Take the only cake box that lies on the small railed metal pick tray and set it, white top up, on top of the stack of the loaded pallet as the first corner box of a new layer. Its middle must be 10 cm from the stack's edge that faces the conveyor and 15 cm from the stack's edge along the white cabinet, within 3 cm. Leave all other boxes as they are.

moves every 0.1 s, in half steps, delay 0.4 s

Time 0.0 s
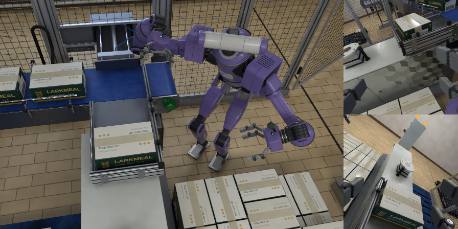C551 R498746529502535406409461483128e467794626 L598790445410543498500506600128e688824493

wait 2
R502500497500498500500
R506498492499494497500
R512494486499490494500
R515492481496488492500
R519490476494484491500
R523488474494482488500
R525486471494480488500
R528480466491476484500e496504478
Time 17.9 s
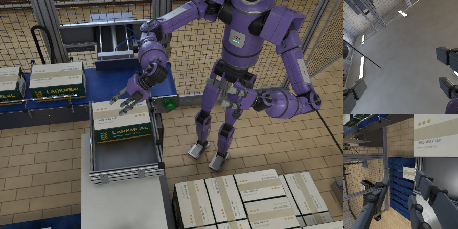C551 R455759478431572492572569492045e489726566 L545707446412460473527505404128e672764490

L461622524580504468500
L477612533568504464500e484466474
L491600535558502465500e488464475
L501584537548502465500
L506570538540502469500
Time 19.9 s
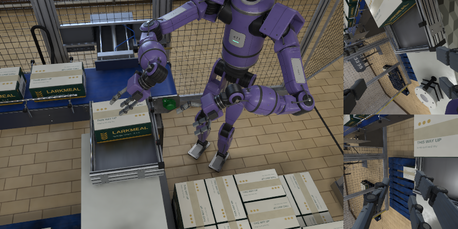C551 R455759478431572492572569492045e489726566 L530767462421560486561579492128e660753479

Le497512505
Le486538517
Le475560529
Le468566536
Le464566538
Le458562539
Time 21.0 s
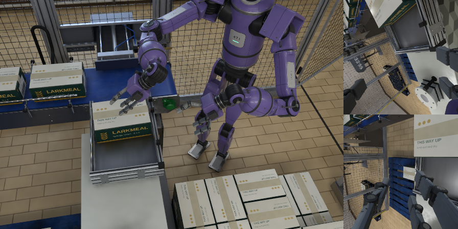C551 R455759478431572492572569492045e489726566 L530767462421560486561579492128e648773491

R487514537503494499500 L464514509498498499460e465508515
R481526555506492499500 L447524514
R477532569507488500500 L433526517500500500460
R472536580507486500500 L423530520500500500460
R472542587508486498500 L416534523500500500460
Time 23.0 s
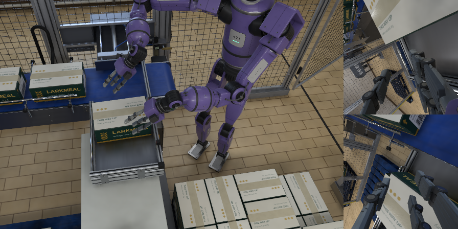C551 R434796544437576482569564534045e476726637 L465797479421560487561579492045e591773515

hold
R498504499 L498502499
R499516497 L498512499
R501530498 L500524500
R503540499 L502536501
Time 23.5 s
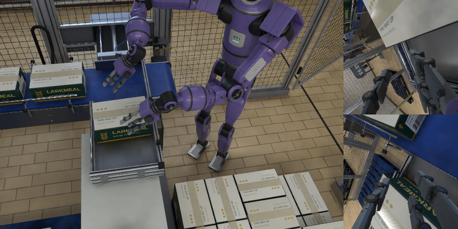C551 R433799547438576483568564536045e476726638 L462799479421560486561579492045e590772516

R501544498 L500540500
R501548498 L500540500
R501548498 L500540500
R501548498 L502542501
R502546497 L501540503
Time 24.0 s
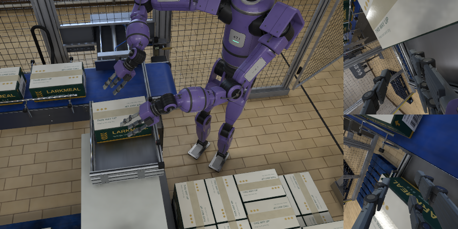C551 R433806547438576483568564536045e477731637 L462805479421560486561579492045e590773517

R503536492 L499530509
R502524489 L498518513
R505512486 L497510515
R505506486 L498506513
R504502483 L497500512
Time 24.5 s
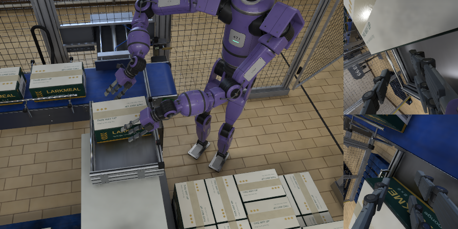C551 R433819546438576483568564536045e478739634 L462816480421560486561579492045e589774520

R505502486 L497500512
R503500488
R503500488
L497502508503502499500
hold
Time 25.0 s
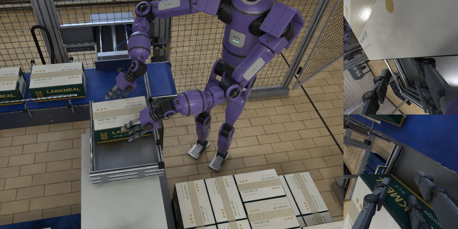C551 R434821543438576483568564536045e478741631 L462817483421560486561579492045e589775522

hold
R503500488 L498502511
R507500483 L495502514
R509500477 L492502519
R511500474 L490502525
R512500469 L488504528
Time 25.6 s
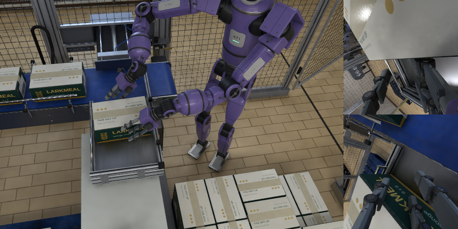C551 R434821543437576484568563537045e478741630 L462817483421560485561578491045e589775522

R514500466 L487504530
R515500464 L486504531
R515496464 L485500533
R516490463 L485496533
R516480463 L485486533
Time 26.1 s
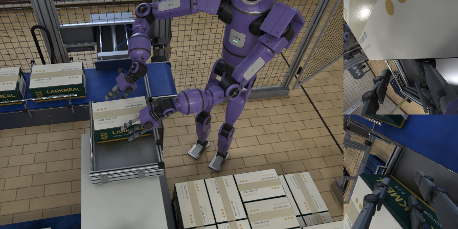C551 R434821543437576487568563538045e478742629 L462817483422560483562578490046e589775522

R518466464 L486472534
R518448464 L486452534
R519434465 L482432534
R520424468 L480420537
R520420468 L481416538
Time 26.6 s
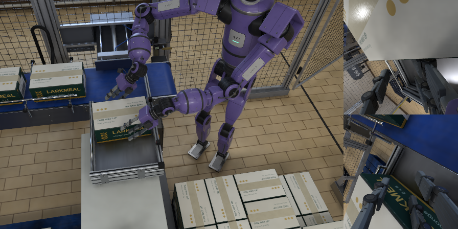C551 R434818542437576487567563539046e478741629 L462816484423562483564576489049e589776522

R519414465 L478410539512502508505
R521418466 L480414537
R521426466 L480422537
R521438466 L480434540
R521452466 L480448540
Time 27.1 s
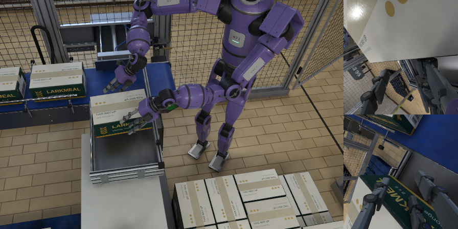C551 R434802542437576487568563539046e476732631 L462799484424562483564575487050e589773520

R518462466 L480462540
L481474538
hold
hold
R523488467 L483482539
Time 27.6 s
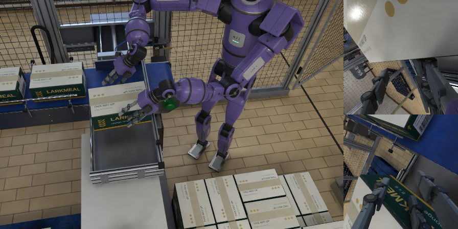C551 R434789542437576487567563539046e475726632 L462787483424562483564575487049e587770518

R530486463 L491482535
R541486458 L500482529
R554486450488500497500 L512484521
R563486444 L521484515513502509500
R575488437486500495500 L534482507
R586488431 L544480499513502509500
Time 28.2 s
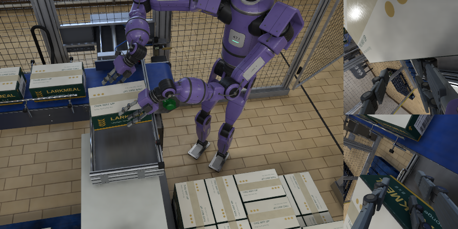C551 R436789541437576487567563539046e475726631 L463787482424562483564575487049e588771517

R603486425488500497500 L559480492
R612484419 L567480488513504509500
R617484418488502497500 L571480485
R615484417e516534406 L571482485e557520484
R614486418 L571482488
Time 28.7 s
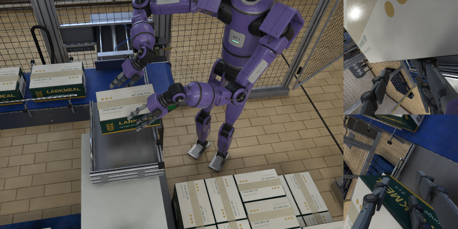C551 R452789531436576488568563538046e475733621 L479786473424562483564575487049e600777512

R613484420 L573482489
R615486424 L572486491516502509500
R617486425487504494500e539526398 L573486492
R619486426e538500392 L573486492515504510500
R618486428e535472388 L572484494
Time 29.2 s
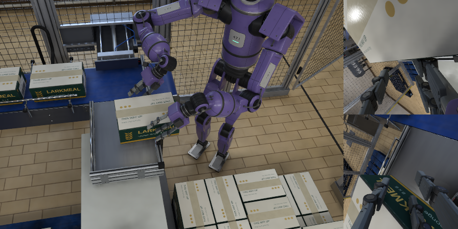C551 R475788518436576488568563538046e479741600 L502785460423562484564575486049e619782505

R618486431488502497500e539458386 L574486498
R617486432e548454388 L576488499
R619486433487504494500e558450392 L575488500516504509500
R619488436e565446394 L575490500
R620490439e575446398 L577494504
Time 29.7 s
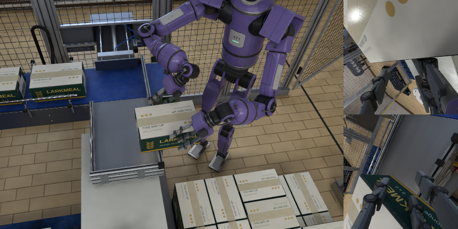C551 R501788506436576488568563538047e487739574 L527784447423562485564575485050e638783502

R620496442487506494500e584448402 L578502507
R617506442e591450410 L578510507
R612520443e598456417 L572524508
R599538447e600468428 L560546512518504510500
R587554451487508494500e601484441 L546564515
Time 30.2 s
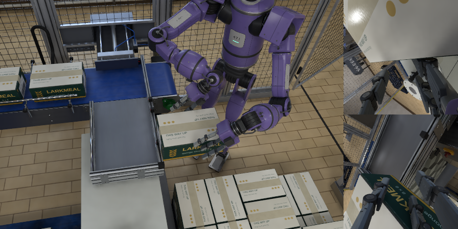C551 R529789496436576489568563538047e503725549 L554785437423562485564575484050e656782501

R567570456e583518460 L528582519
R549582461e562550480 L512592525
R530592467e546564493 L495600533
R518592471e539564500 L482598536517502507500
R515592471487508494500e537566503 L478602539
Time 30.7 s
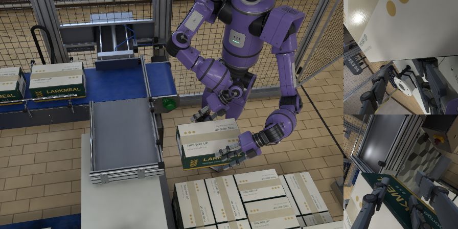C551 R553804488435576489568563537047e527721533 L577800429422562486563576482050e667785507

R515592471e539572507 L478606539
R515592471e539578514 L478606539
R513590470 L477602537
R512584472489506495500 L477598537
R512570472 L478586539
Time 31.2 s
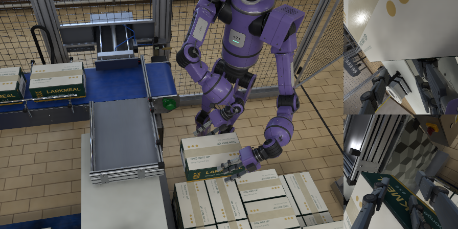C551 R556830488436576489568563537047e536740533 L579825428423562486563575481050e664790513

R513554470 L480570540
R515540471 L478556539
R512526472 L478542539
R513514470 L478530539
R513500470 L478516539
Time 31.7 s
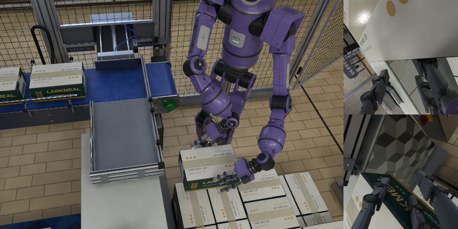C551 R555856488436576489568563536047e546758539 L579851428422561486563575481050e656791513

hold
hold
R514488473 L479508541520502506500
R517500475e508512496 L482520544e493514507
R519516479493506495500e497538498 L484536547523502506500e494532508
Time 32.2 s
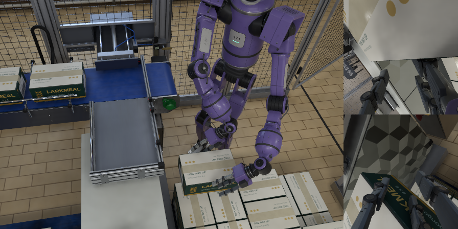C551 R555864488436576488569563536047e550762541 L579858428423562486563575482049e653791512

R521532483e485564497 L486552549e498552511
R516534477491506496500e479574495 L482554544520502506500e499562512
R513538470e485578497 L480556540e497562508
R511536466489504498500e492574497 L478550536e497560505
R511528466e493566493 L476542535e498558506
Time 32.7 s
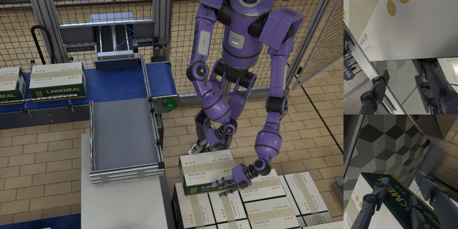C551 R557872490437577490570561537047e547771542 L581867430423563487564575484049e653796513

R511522466e492558490 L476536535e501556506
R511518466e492556490 L477532533e503554507
R512518465e494556491 L477532533e501554506
R510518464487506498500e498556492 L477532533e501554506
R511520466e502556494 L477534533e501552506
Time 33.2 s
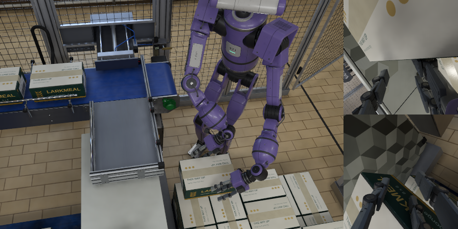C551 R557885490438578490570561538047e541792543 L581881431424563487565575484049e654812513

R509518465e502554494 L477534533518502510500e502550504
R510518464e505556496 L477534533e501550503
R512518465e507556497 L477534533e499550504
R512520465487506498500e512556501 L477534533516502509500e499548504
R510520464e514556505 L477534533e499546504
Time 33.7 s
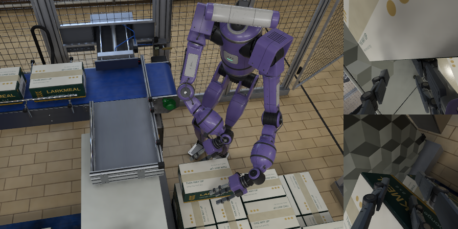C551 R556894490437577490569562537047e536809544 L580889430423563487564575483049e656825513

R512514465e514556505 L479530534e501544503
R512502465e511550505 L477518533e503540502
R512490465e517530504 Le501522503
R511482466e518508498 L479498534
hold
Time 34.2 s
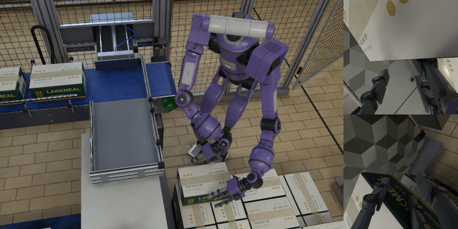C551 R556903489437577489569562537047e536826548 L579898429423562486564575482049e658837513

hold
hold
R516494470 L481512538
R515508471 L483526539
R516530472489504498500 L485548543517500507500
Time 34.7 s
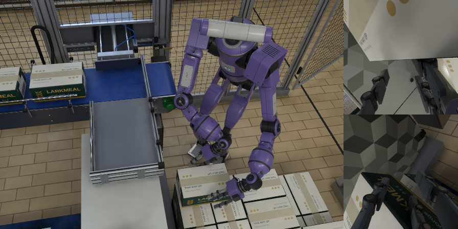C551 R555904488437576489569563537047e536831550 L579898428423562486563575482049e659840512

R518548474 L487564544
R518546474 L485562543
R516530470 L483548539
R514516469 L481536538
R516512470 L481530538
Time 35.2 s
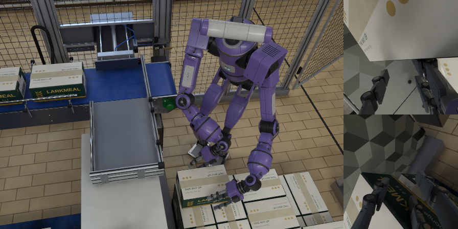C551 R555913489436576488568563537047e540833551 L580907429422561485563576482049e655841513

R517506468 L481524538
R518502471 L481520538
R518502471 L481520538
R516504470 L483520539
hold
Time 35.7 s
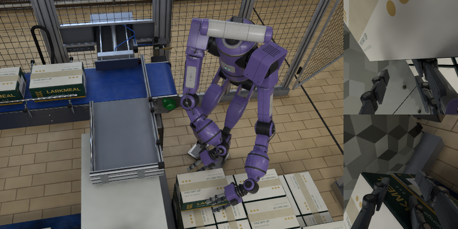C551 R555922489436576488568563537046e546834551 L580916429422561485563576482049e650841511

hold
R512498469488500497500 L479512541
hold
R510498471 L480512537
R508498481 L481512528
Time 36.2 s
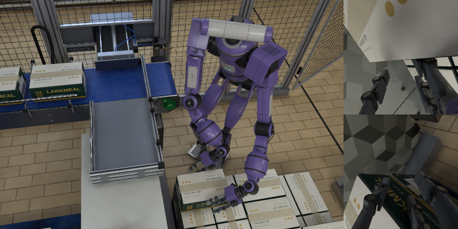C551 R556923489436576490569563536045e549833551 L580918429422562486563576483048e649840509

R507498493 L483512515
R504498508 L484510501
R504498519 L488508489
R502494528e470508518 L499498480505498503515
R505486532 L514484473
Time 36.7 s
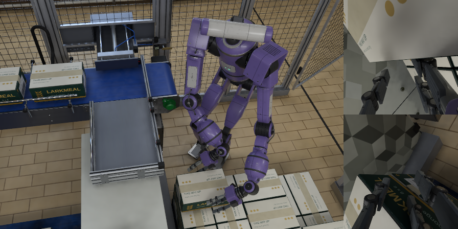C551 R556923489436576488569564534044e548834552 L580919428422561489562577486046e648839507

R519468522 L527468482
R533452515500500500540 L537450496498500499540
R546434510500500500540 L548434508500500500540
R554422510502502501540 L555422511500500500540
R558418508502502501540 L558416511500500500535
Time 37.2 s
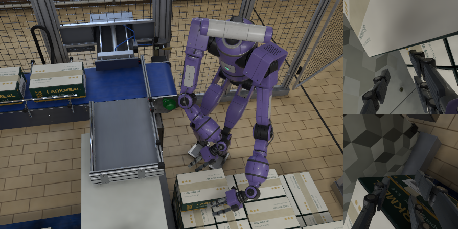C551 R558919495437577486570563532045e541836556 L582916424421560491561579489056e647837501

R556420510502500501540e519490479 L556418510
R553428507499500502540e509472455 L550428508501502503500
R544440506499500502540e493436411 L542440507
R531454504502502501539e492424402 L531456504
R518468502e500440430 L522468503
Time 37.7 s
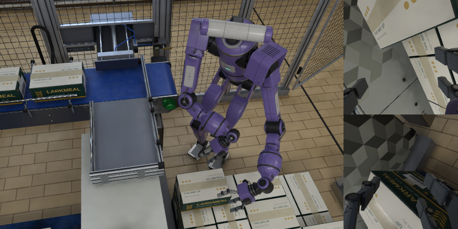C551 R572899498438577486570563533085e543835554 L596895427422561490562578489128e667836511

R511484502e504468466 L511484502
R502494501 L503494499
hold
hold
hold
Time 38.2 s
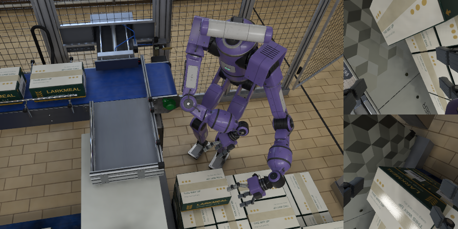C551 R580888500437576485570564532128e542821537 L604885428421561491561578488128e675833514

hold
hold
hold
hold
hold
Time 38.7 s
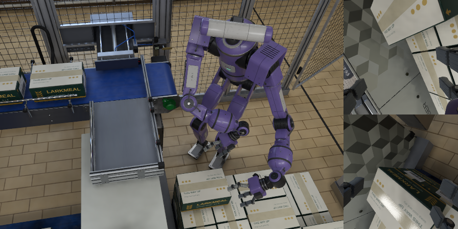C551 R580888500437577486570563532128e542821536 L604885428421560491561578489128e675833514

hold
hold
hold
hold
hold
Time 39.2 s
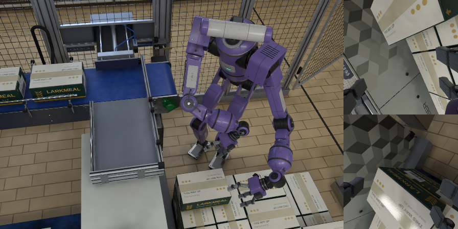C551 R580888500437577486570563532128e542821536 L604885428421560491561578488128e675833514

done
